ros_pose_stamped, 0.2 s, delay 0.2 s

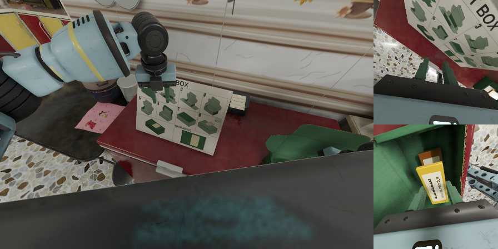R 203 -477 84, 9 21 -97, -91 42 0, 50. L 478 26 274, 7 2 -100, -5 -100 -2, 34. Base. Head -8 52. Camera 95 -11 607, 61 -9 -79, -14 -99 0
right_pose: {position: {x: 0.2028, y: -0.4768, z: 0.0839}, orientation: {x: -0.533, y: 0.838, z: 0.063, w: 0.095}}
right_gripper: {position: 0.0495}
left_pose: {position: {x: 0.4779, y: 0.0259, z: 0.2736}, orientation: {x: -0.999, y: 0.027, z: -0.034, w: 0.010}}
left_gripper: {position: 0.0340}
base: {forward: 0.0000, left: 0.0000, turn_left: 0.000}
head: {pan: -0.142, tilt: 0.908}

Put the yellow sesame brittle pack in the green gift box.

right_pose: {position: {x: 0.2020, y: -0.4785, z: 0.0489}, orientation: {x: -0.533, y: 0.838, z: 0.061, w: 0.095}}
right_gripper: {position: 0.0459}
left_pose: {position: {x: 0.4778, y: 0.0260, z: 0.2730}, orientation: {x: -0.999, y: 0.027, z: -0.033, w: 0.010}}
